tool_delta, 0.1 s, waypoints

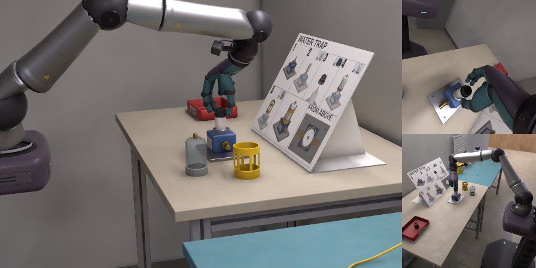R 35 378 1627, 1 100 0, -67 0 74, 43, tips 15 18 124, 24 76 125, 6 76 125, -10 40 66, -22 39 59. Base. Camera 494, -1 26 96, 100 3 0

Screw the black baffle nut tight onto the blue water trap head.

R500501500500501482499t500498500i500500500m500500500r500500500l500500500 B500500500
